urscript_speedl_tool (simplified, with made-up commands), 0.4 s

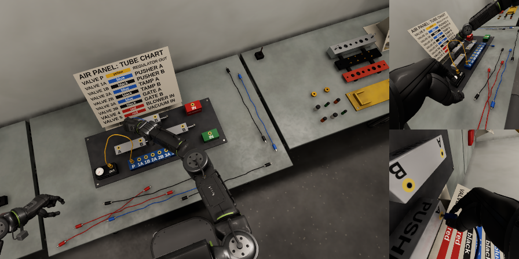R -311 1132 454, -13 73 67, -98 -2 -17, 3, tips 12 28 104, 14 50 106, 6 37 53, -8 36 47, -18 35 43. L -499 951 49, 41 91 -11, -26 0 -97, 14, tips 13 -21 104, 13 -58 105, 6 -37 63, -8 -34 55, -18 -33 50. Base. Camera 1220, -1 94 35, 100 1 0

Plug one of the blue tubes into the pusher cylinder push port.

right: speedl(in_tool([0.008, -0.005, 0.008, 0.00, 0.00, 0.00]), a=5)
right: rq_move(255)
right: set_thumb([0.000, 0.000, 0.000])
right: set_index([0.000, 0.000, 0.000])
right: set_middle([0.000, 0.000, 0.000])
right: set_ring([0.000, 0.000, 0.000])
right: set_little([0.000, 0.000, 0.000])
left: speedl(in_tool([0.000, 0.000, 0.000, 0.00, 0.00, 0.00]), a=5)
left: rq_move(211)
left: set_thumb([0.000, 0.000, 0.000])
left: set_index([0.000, 0.000, 0.000])
left: set_middle([0.000, 0.000, 0.000])
left: set_ring([0.000, 0.000, 0.000])
left: set_little([0.000, 0.000, 0.000])
set_base([0.000, 0.000, 0.000])
